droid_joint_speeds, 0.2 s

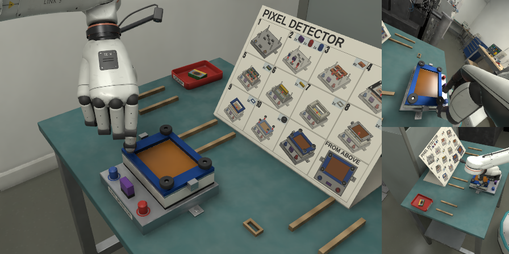R joints -14 11 94 -71 134 94, 489 11 110, 0 0 -100, -63 -78 0, 24, tips 21 35 177, 21 99 178, 9 61 105, -14 57 94, -30 56 84. Torso joints 355. Base. Camera 68 -517 611, 61 52 -59, 64 -77 -2

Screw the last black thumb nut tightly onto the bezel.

[-0.02, -0.05, -0.20, -0.33, 0.43, -0.39, 0.83, 0.000, 0.000, 0.000, 0.000, 0.000, 0.000, 0.000, 0.000, 0.000, 0.000, 0.000, 0.000, 0.000, 0.000, 0.000, 0.000, 0.000, 0.000, 0.00]
